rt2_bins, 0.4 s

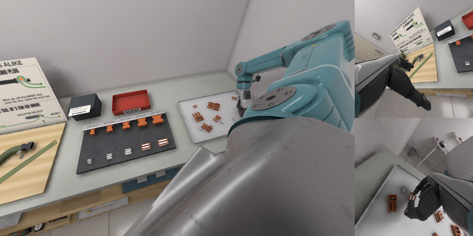R 148 -605 15, 0 0 -100, -68 73 0, 12, tips 17 27 106, 17 65 108, 6 44 69. L 462 226 227, 0 0 -100, -100 0 0, 96, tips 15 12 123, 21 -106 124, 4 -106 125. Base. Head -49 52. Camera 110 -57 530, 41 -47 -78, -75 -66 0

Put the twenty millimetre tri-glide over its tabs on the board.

0 129 142 130 129 127 71 227 128 128 128 128 128 128 128 128 128 128 128 128 128 128 128 0 128 128 128 128 128 128 128 128 128 128 128 128 128 128
